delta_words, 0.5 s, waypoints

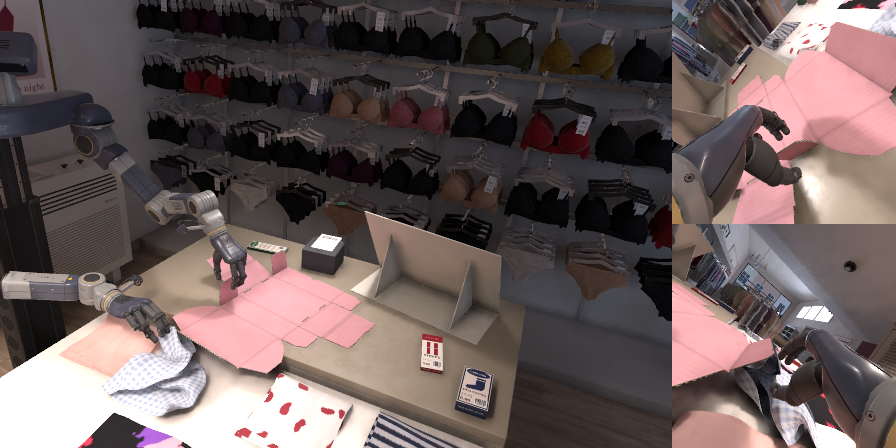R -394 778 971, 64 67 -38, 58 -74 -34, 38, tips 15 20 124, 24 73 126, 6 73 126, -10 40 66, -22 39 60. L -264 749 1196, 0 100 0, -82 0 58, 53, tips 15 -8 124, 24 -76 125, 6 -74 125, -10 -40 66, -21 -39 60. Base. Camera 820, 3 41 91, 100 -7 0

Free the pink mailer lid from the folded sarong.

R right 12 down 1 near 7 tipaway 0 open 1t500500500i500500500m500501500r500500500l500500500 L down 20 tipaway 0 close 18t500487500i500504500m500503500l500500500 B500500500
